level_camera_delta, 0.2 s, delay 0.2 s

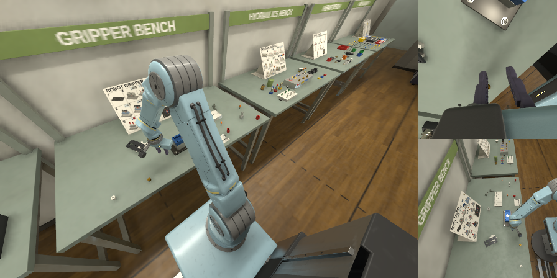R -253 573 450, 0 100 1, 98 0 -20, 31. Base. Camera 663, 0 73 68, 100 0 0

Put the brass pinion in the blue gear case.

R452527407499443500500
